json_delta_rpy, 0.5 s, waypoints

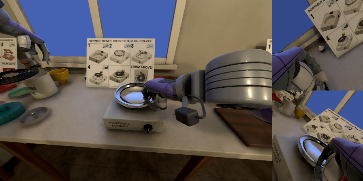R 464 -26 81, 25 17 -95, 77 56 30, 0, tips 18 38 106, 19 53 106, 7 44 63, -10 42 56. L 579 429 192, -14 0 -99, -99 1 14, 19, tips 15 -30 124, 23 -64 125, 6 -64 124, -10 -43 56. Base. Head 3 33. Camera 219 5 297, 84 5 -54, 6 -100 0

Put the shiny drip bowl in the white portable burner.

{"right": {"position": {"x": -0.7, "y": 1.0, "z": -20.5}, "rotation": {"roll": -3.8, "pitch": 5.0, "yaw": -0.2}, "thumb": {"thumb_x": 0.1, "thumb_y": -1.1, "thumb_z": 0.2}, "index": {"index_x": 0.2, "index_y": 0.7, "index_z": -0.1}, "middle": {"middle_x": 0.0, "middle_y": 0.1, "middle_z": 0.0}, "ring": {"ring_x": 0.0, "ring_y": 0.0, "ring_z": -0.1}}, "left": {"position": {"x": -0.1, "y": -0.1, "z": 0.4}, "rotation": {"roll": 0.0, "pitch": 0.3, "yaw": 0.0}, "grip": 0.04, "thumb": {"thumb_x": 2.3, "thumb_y": -23.1, "thumb_z": -8.9}, "index": {"index_x": -1.3, "index_y": 9.0, "index_z": -2.4}, "middle": {"middle_x": -0.9, "middle_y": 9.5, "middle_z": -3.3}, "ring": {"ring_x": 0.0, "ring_y": 0.4, "ring_z": 0.4}}, "base": {"forward": 0.1, "left": 0.0, "turn_left": 0.0}}
